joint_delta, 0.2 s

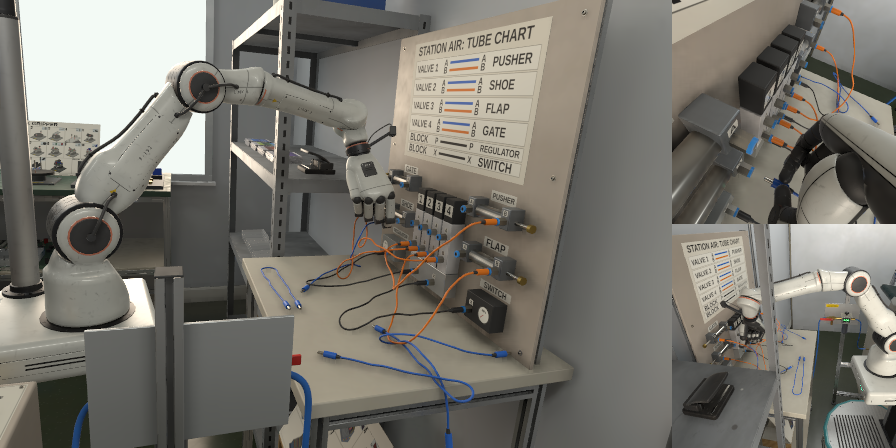R joints -9 31 70 -50 87 95, 763 27 1017, 31 24 -92, -14 -95 -29, 0, tips 25 53 155, 27 78 157, 9 64 89, -14 61 79, -31 60 72. Torso joints 463. Base. Camera 73 -988 1311, 46 85 -24, 88 -46 8

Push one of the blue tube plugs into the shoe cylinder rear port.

R501501498500500498500t501509496i501491495m500500500r500500500l501500500 B500500500
